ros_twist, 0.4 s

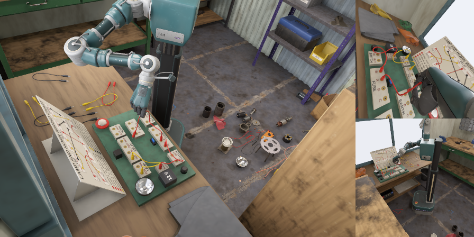R 458 0 934, 1 0 -100, 100 -4 1, 0, tips 17 42 107, 20 51 108, 6 45 63, -10 43 56, -22 42 51. Base. Camera 1211 182 1791, -67 -3 -74, -19 97 14

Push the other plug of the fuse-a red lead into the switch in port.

twist: {linear: {x: -0.047, y: -0.007, z: 0.046}, angular: {x: 0.00, y: 0.00, z: 0.02}}
gripper: {position: 0.000}
thumb: {thumb_x: 0.000, thumb_y: 0.000, thumb_z: 0.000}
index: {index_x: 0.000, index_y: 0.000, index_z: 0.000}
middle: {middle_x: 0.000, middle_y: 0.000, middle_z: 0.000}
ring: {ring_x: 0.000, ring_y: 0.000, ring_z: 0.000}
little: {little_x: 0.000, little_y: 0.000, little_z: 0.000}
cmd_vel: {linear: {x: 0.000, y: 0.000}, angular: {z: 0.000}}
